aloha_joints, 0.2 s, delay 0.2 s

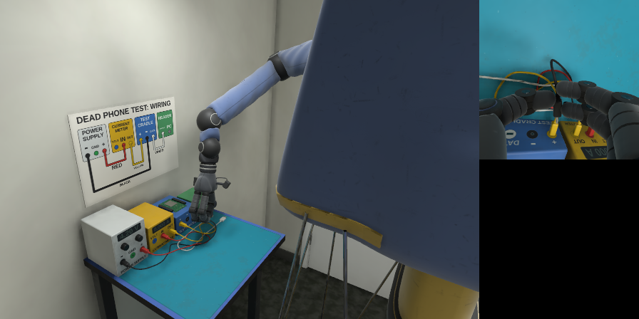R joints 79 37 -114 115 -52 -10 56, 552 -64 78, -11 28 -95, -26 92 30, 3, tips 0 -16 159, 15 6 160, -15 14 161. Torso joints 913. Camera -67 614 660, 53 -77 -35, -82 -57 1
[1.380, 0.646, -1.982, 2.009, -0.901, -0.177, 0.977, 0.02, 0.000, -0.016, 0.159, 0.015, 0.006, 0.160, -0.015, 0.014, 0.161, 0.913]

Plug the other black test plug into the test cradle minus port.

[1.330, 0.691, -1.951, 1.972, -0.838, -0.203, 1.059, 0.00, 0.000, -0.012, 0.157, 0.015, 0.003, 0.159, -0.015, 0.009, 0.159, 0.913]
